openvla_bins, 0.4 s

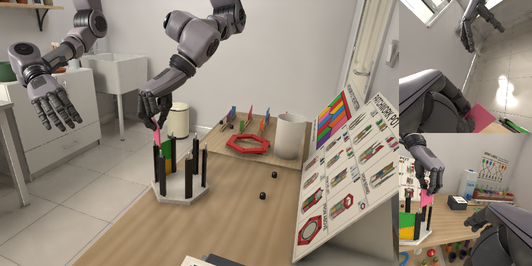R -333 -37 691, 44 83 33, 43 13 -89, 96, tips 15 -12 123, 26 105 124, 5 106 125, -16 106 122, -40 102 103. L -106 -21 627, -4 96 29, 93 -7 35, 0, tips 15 -39 124, 21 -53 125, 5 -53 125, -12 -42 56, -28 -40 51. Base. Camera 426, 2 -92 -39

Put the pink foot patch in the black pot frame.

128 128 128 128 128 128 255 128 128 128 128 128 128 128 128 128 128 128 128 128 128 128 127 135 131 128 128 128 1 128 128 128 128 128 128 128 128 128 128 128 128 128 128 128 128 128 128
